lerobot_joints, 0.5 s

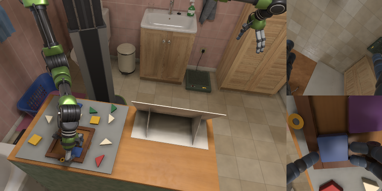R joints -4 19 75 -24 -61 -141, 649 -223 37, 0 0 -100, -86 50 0, 46, tips 0 -32 129, 12 31 131, -12 31 131. L joints 45 90 1 -29 -110 -48, 546 753 387, 10 11 -99, -99 0 -10, 126, tips 0 75 145, 12 -74 147, -12 -74 147. Torso joints 753. Base. Camera 1108 -77 897, -60 26 -75, 36 93 3
{"right_j1.pos": -3.6, "right_j2.pos": 19.5, "right_j3.pos": 74.6, "right_j4.pos": -24.0, "right_j5.pos": -61.0, "right_j6.pos": -140.7, "right_grip.pos": 36, "right_thumb_x.pos": 0.0, "right_thumb_y.pos": -31.7, "right_thumb_z.pos": 129.3, "right_index_x.pos": 11.5, "right_index_y.pos": 31.1, "right_index_z.pos": 130.8, "right_middle_x.pos": -11.5, "right_middle_y.pos": 31.1, "right_middle_z.pos": 130.7, "left_j1.pos": 44.8, "left_j2.pos": 89.8, "left_j3.pos": 0.9, "left_j4.pos": -28.9, "left_j5.pos": -110.3, "left_j6.pos": -47.9, "left_grip.pos": 100, "left_thumb_x.pos": 0.0, "left_thumb_y.pos": 75.2, "left_thumb_z.pos": 145.4, "left_index_x.pos": 11.5, "left_index_y.pos": -74.1, "left_index_z.pos": 146.5, "left_middle_x.pos": -11.5, "left_middle_y.pos": -74.1, "left_middle_z.pos": 146.5, "t1.pos": 753.4, "forward.pos": 0.0, "left.pos": 0.0, "turn_left.pos": 0.0}

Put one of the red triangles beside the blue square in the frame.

{"right_j1.pos": -3.5, "right_j2.pos": 19.4, "right_j3.pos": 76.4, "right_j4.pos": -23.6, "right_j5.pos": -62.6, "right_j6.pos": -141.5, "right_grip.pos": 37, "right_thumb_x.pos": 0.0, "right_thumb_y.pos": -32.2, "right_thumb_z.pos": 129.9, "right_index_x.pos": 11.5, "right_index_y.pos": 31.3, "right_index_z.pos": 130.8, "right_middle_x.pos": -11.5, "right_middle_y.pos": 31.3, "right_middle_z.pos": 130.8, "left_j1.pos": 44.8, "left_j2.pos": 89.8, "left_j3.pos": 0.8, "left_j4.pos": -28.9, "left_j5.pos": -110.3, "left_j6.pos": -47.9, "left_grip.pos": 100, "left_thumb_x.pos": 0.0, "left_thumb_y.pos": 75.2, "left_thumb_z.pos": 145.4, "left_index_x.pos": 11.5, "left_index_y.pos": -74.1, "left_index_z.pos": 146.5, "left_middle_x.pos": -11.5, "left_middle_y.pos": -74.1, "left_middle_z.pos": 146.5, "t1.pos": 753.4, "forward.pos": 0.1, "left.pos": 0.0, "turn_left.pos": 0.0}
